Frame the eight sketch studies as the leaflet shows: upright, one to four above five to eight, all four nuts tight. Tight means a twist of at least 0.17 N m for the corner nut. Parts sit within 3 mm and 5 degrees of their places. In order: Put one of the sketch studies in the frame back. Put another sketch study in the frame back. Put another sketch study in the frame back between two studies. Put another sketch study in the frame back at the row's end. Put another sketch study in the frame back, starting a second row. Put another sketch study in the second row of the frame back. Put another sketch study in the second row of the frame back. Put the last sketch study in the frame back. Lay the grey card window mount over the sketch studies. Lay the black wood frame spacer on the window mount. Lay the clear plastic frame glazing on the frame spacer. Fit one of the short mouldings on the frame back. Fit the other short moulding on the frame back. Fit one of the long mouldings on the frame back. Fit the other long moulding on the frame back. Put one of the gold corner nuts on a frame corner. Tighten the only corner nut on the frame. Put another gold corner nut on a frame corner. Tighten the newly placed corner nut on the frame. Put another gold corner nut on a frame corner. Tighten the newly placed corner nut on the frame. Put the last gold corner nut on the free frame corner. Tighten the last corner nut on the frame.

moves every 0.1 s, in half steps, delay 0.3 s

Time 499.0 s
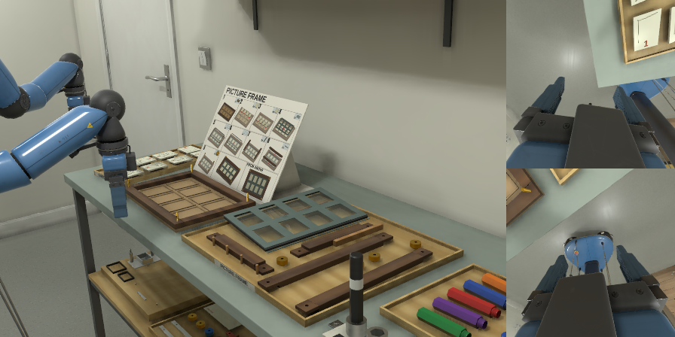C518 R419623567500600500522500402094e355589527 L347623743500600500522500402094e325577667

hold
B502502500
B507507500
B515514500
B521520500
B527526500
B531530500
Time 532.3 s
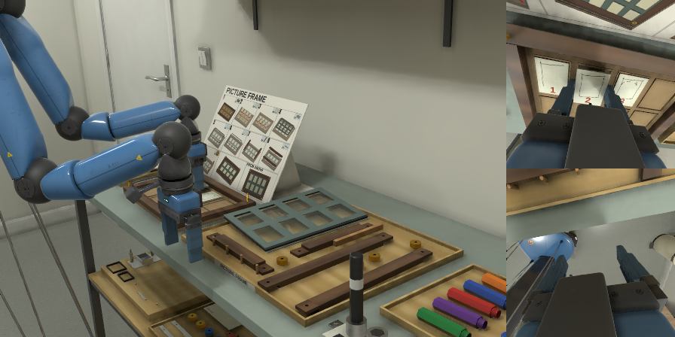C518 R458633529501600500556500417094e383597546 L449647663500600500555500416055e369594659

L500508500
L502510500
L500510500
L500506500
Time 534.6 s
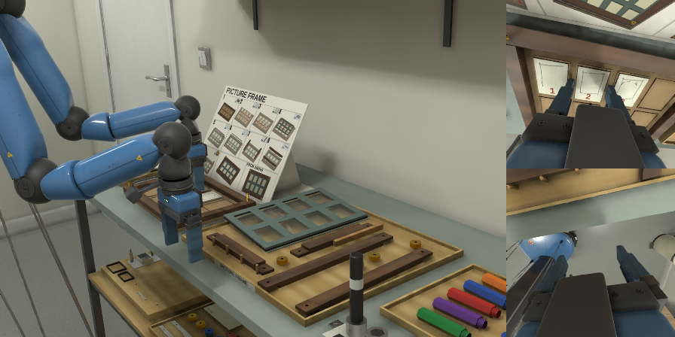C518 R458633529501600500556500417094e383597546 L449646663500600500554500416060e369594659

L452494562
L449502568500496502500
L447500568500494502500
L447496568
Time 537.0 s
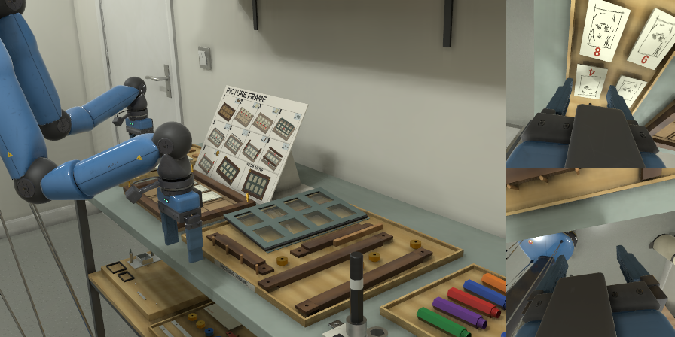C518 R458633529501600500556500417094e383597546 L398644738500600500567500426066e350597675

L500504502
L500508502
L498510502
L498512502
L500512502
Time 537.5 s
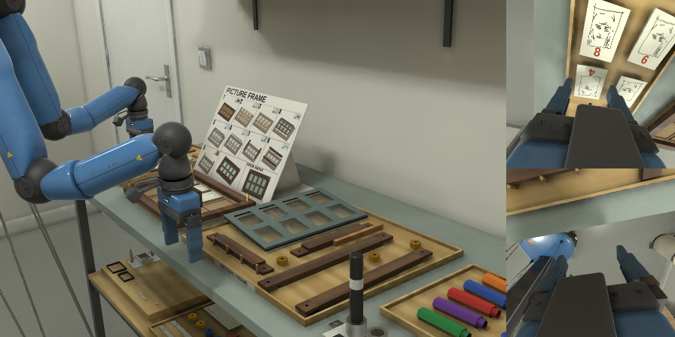C518 R458633529501600500556500417094e383597546 L398645738500600500567500426066e350597675

L500512502
L500510502
L500508502
L500504500
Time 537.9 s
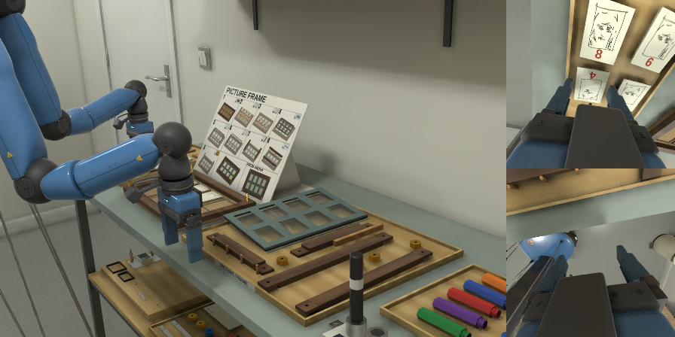C518 R458633529501600500556500417094e383597546 L398647738500600500567500426066e350597675

hold
hold
L500502500500500500484
hold
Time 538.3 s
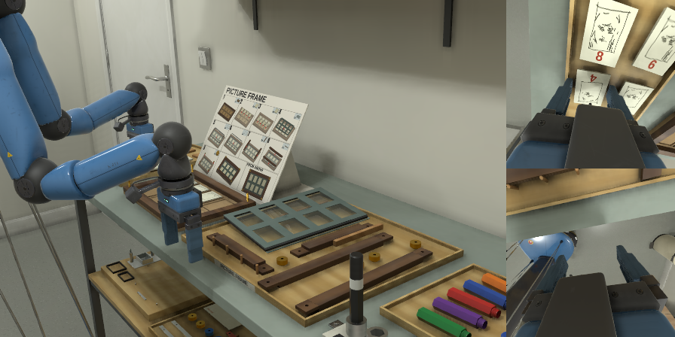C518 R458633528501600500556500417094e383597546 L398649739500600500567500426067e350597676

hold
hold
hold
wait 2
L500502500498500500493
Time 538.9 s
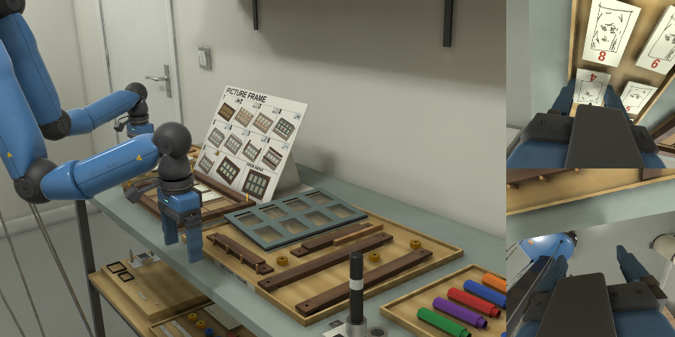C518 R458633529501600500556500417094e383597546 L398649739500600500567501426056e350597675

L500502500498500500504
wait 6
L500482500
L502464500500502498500
L507460489500510498500
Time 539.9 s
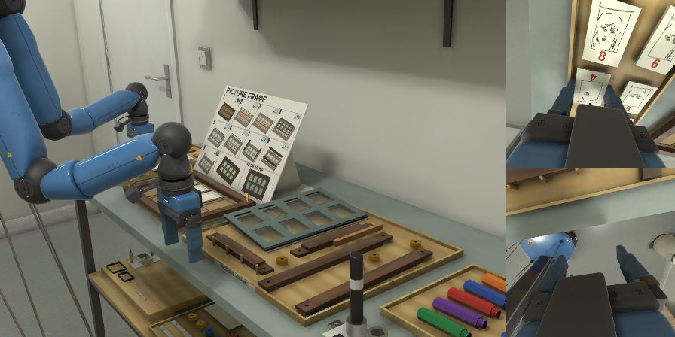C518 R458633528501600500556500417094e383597546 L398649739499600500567500426056e350597676

L514466473500522500500
L517480463500530500500
L517494459500532500500
L519500456500534500500
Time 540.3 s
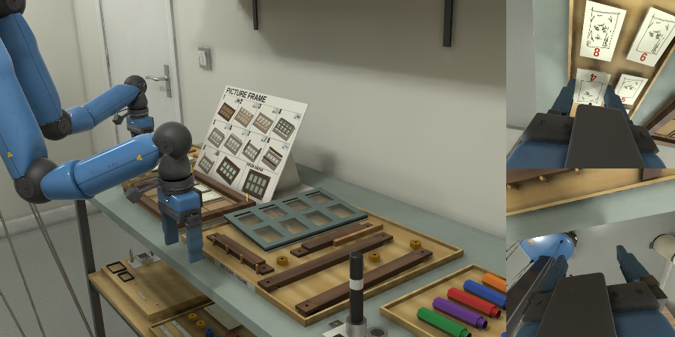C518 R458633529501600500556500417094e383597546 L400642737500600500563500422056e350597676

L519500456498534500500
L521498458498534500500
L521498460500534500500
L519498460500534500500
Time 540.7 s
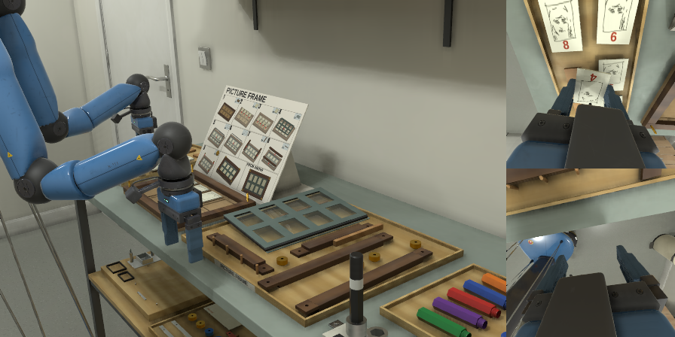C518 R458633529501600500556500417094e383597546 L404640727500600500541500409056e349598672

L519498458500534500500
L519500456500534498500
L519500456500534498500
L517500459498534500500
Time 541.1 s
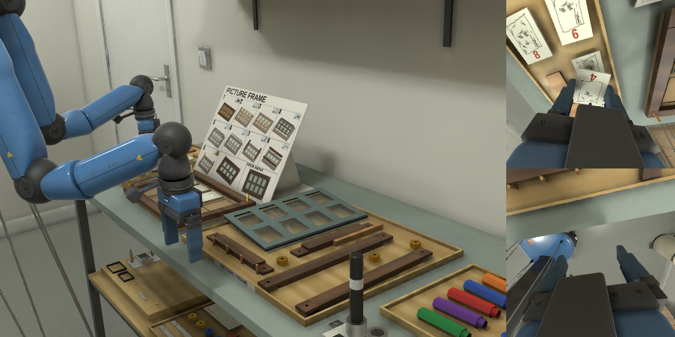C518 R458633529501600500556500417094e383597546 L408640718500600500516500401056e349598668

L517500459498534500500
L519498458500534500500
L521498456500534500500
L521498458500534500500
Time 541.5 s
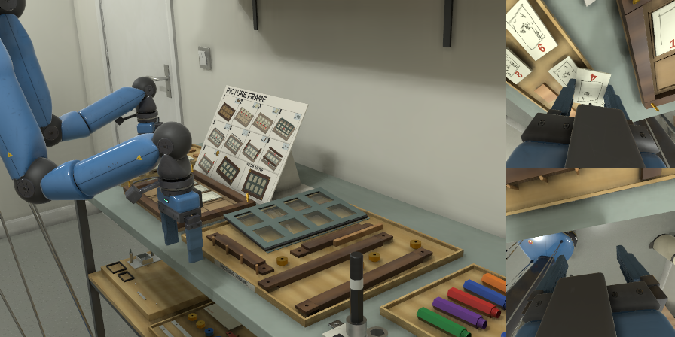C518 R458633529501600500556500417094e383597546 L412640709500600500489500401056e348599665

L521498460500534500500
L523500462500534500500
L525500462500534498500
L525500460498534498500
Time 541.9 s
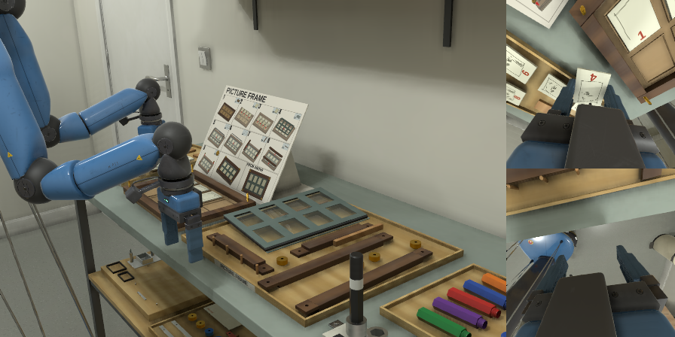C518 R458633529501600500556500417094e383597546 L416640699500600500463500407056e348599663

L525500458498534500500
L525500458500534500500
L523498458500534500500
L523498460500534500500
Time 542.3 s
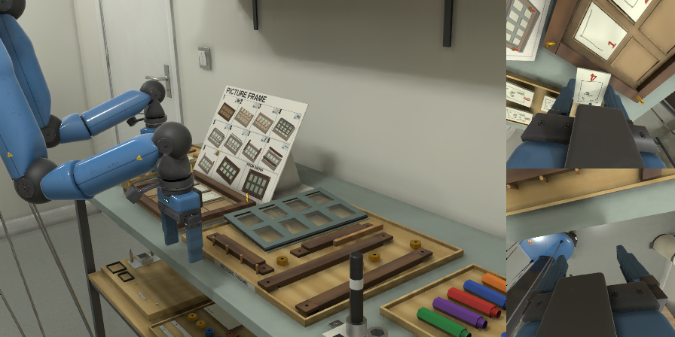C518 R458633529501600500556500417094e383597546 L422640691500600500440500420056e349599662

L521500464500532500500
L512500477500520500500
hold
L500498500
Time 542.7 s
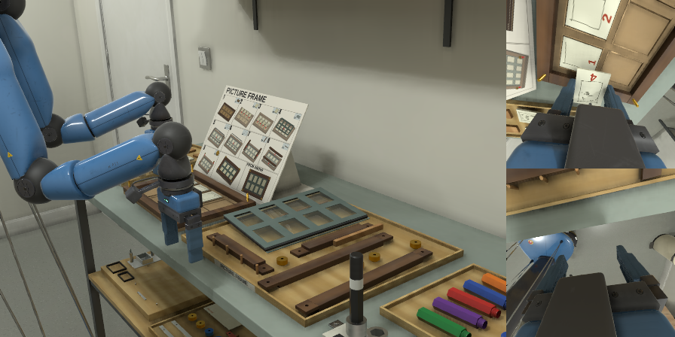C518 R458633529501600500556500417094e383597546 L427640681500600500421500439056e352599661

hold
hold
hold
L511500483500514500500
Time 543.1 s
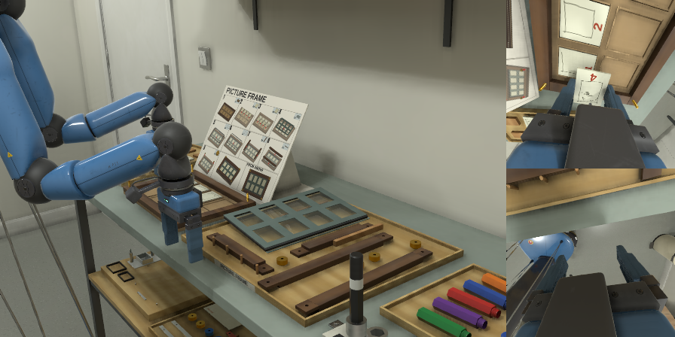C518 R458633529501600500556500417094e383597546 L428640679500600500417500444055e353598661

L522500466500530500500
L525498460500534500500
L523498460498534500500
L523498458498534498500
L523498456500534498500
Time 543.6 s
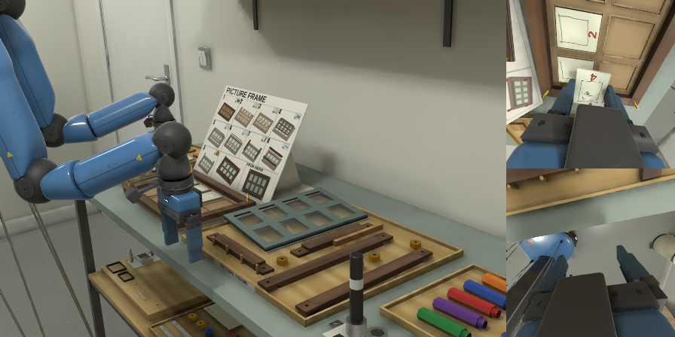C518 R458633529501600500556500417094e383597546 L431640676500600501412500453056e354598661

L523498460500534500500
L525498464500534500500
L525500464500534500500
L525500464500534500500
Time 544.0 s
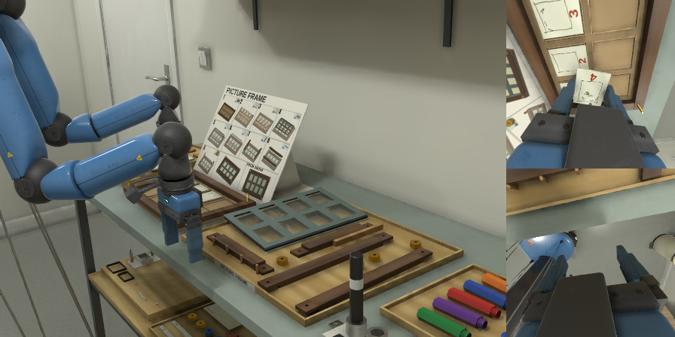C518 R458633529501600500556500417094e383597546 L436640666500600500402500478056e358597659

L528498466500534500500
L530500468498534500500
L532500470498534498500
L534500469500534498500
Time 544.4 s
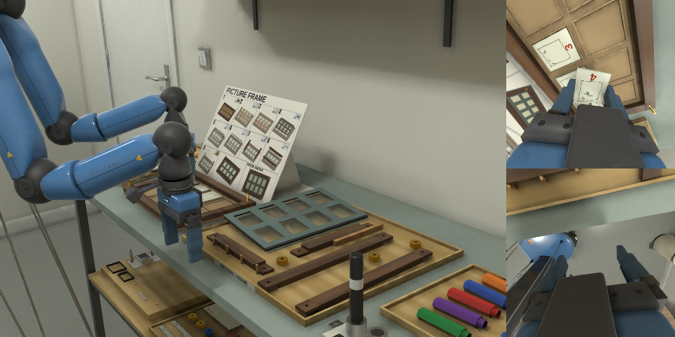C518 R458633529501600500556500417094e383597546 L442640658500600500400500505056e363596657

L534498469500534500500
L532498470500534500500
L532500470500534500500
L534500469500534498500
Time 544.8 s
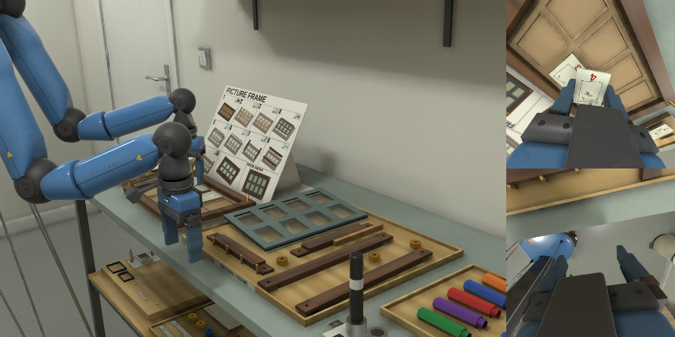C518 R458633529501600500556500417094e383597546 L449640651500600500405500531056e370594655

L536500469500534498500
L536500469500534500500
L536498469500534500500
L536498467500534500500
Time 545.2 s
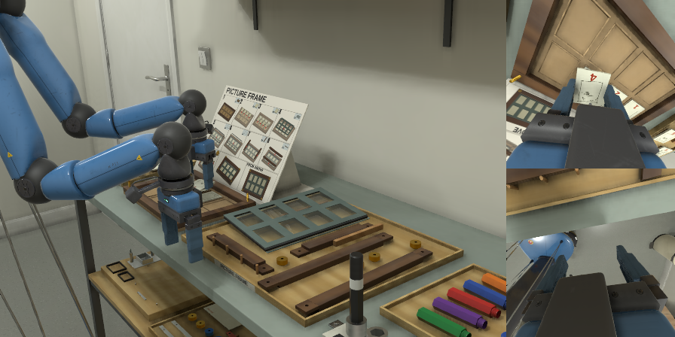C518 R458633529501600500556500417094e383597546 L456640644500600500416500555056e377590653

L534504469500534498500
L528512476500530498500
L519524485498518500500
L507530491
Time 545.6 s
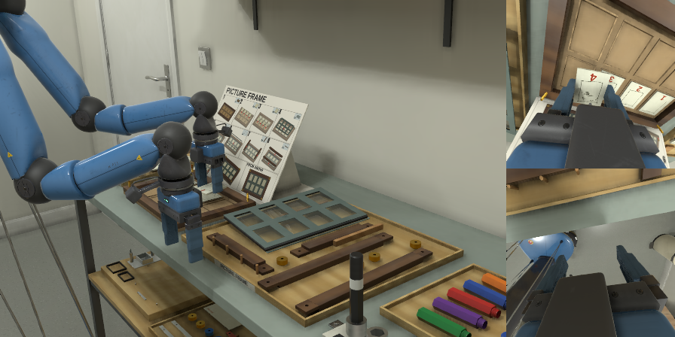C518 R458633529501600500556500417094e383597546 L464640637500600500434500575056e385585649

L500520498
L500506500500498498500
hold
hold
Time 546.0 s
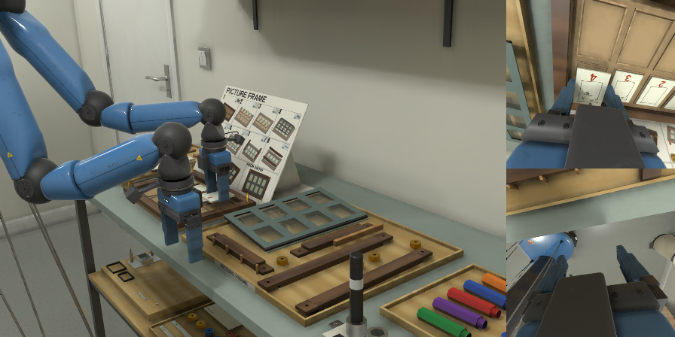C518 R458633528501600500556500417094e383597546 L469645633500600500446500584055e390582647

hold
L500502500
L502504498
L502506496
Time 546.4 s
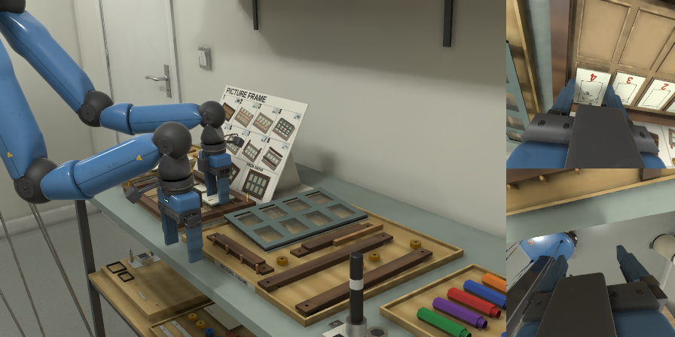C518 R458633529501600500556500417094e383597546 L469646633501600500445501584055e390582647

L502508496
L502510498
L502510500
L500510500
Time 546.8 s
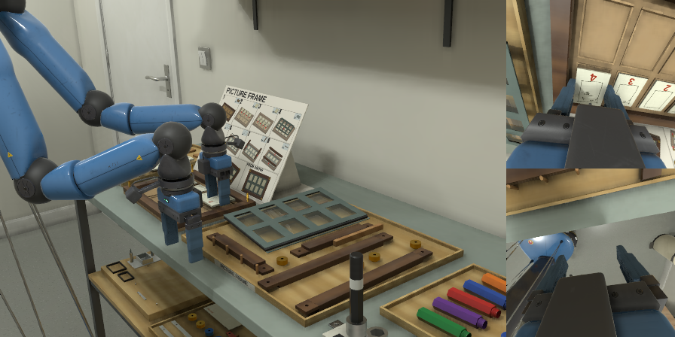C518 R458633529501600500556500417094e383597546 L469647632500600500445500584055e390581647

L500508500
L500506500
L500500500
hold
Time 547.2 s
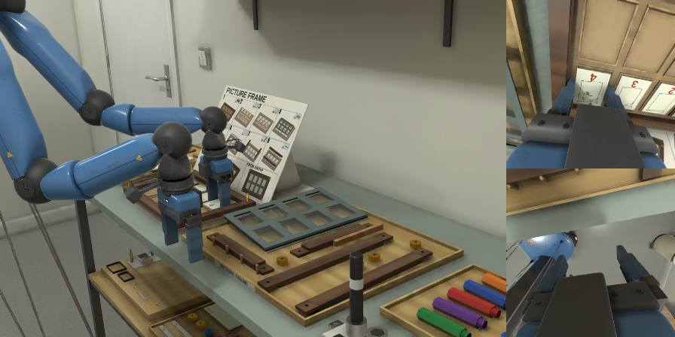C518 R458633529501600500556500417094e383597546 L469649632500600500445500584056e391581647

hold
hold
hold
hold
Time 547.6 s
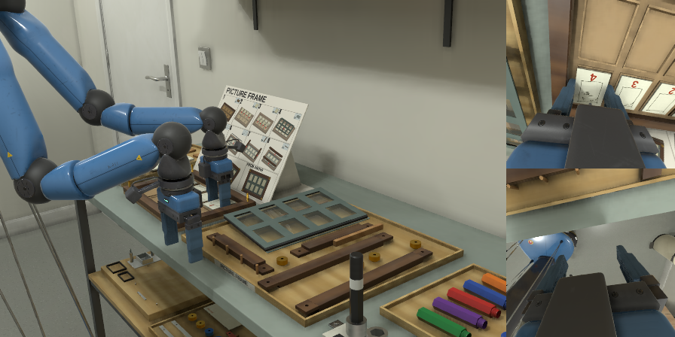C518 R458633529501600500556500417094e383597546 L469649632500600500445500584055e391581647

L500500502
hold
L498498502
L498498500
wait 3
L500500500500500500515
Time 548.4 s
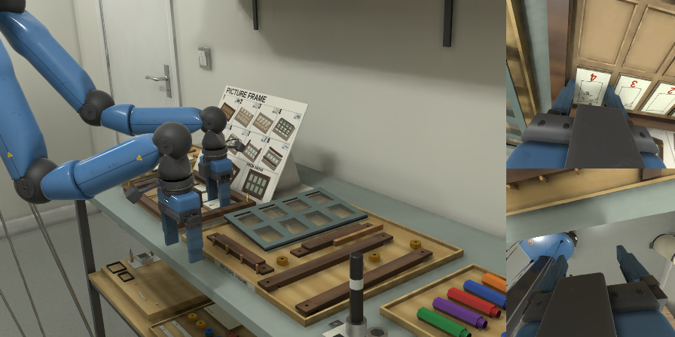C518 R458633529501600500556500417094e383597546 L469649632500600500445500584055e391581647

L500498500500500500505
hold
hold
L498500500
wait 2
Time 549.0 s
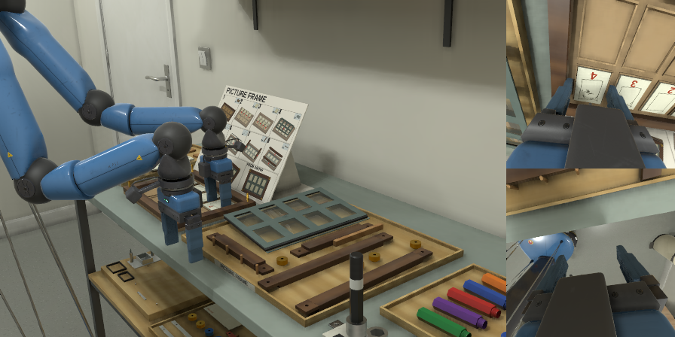C518 R458633529501600500556500417094e383597546 L469649632500600500445500584069e391581647

hold
hold
hold
hold
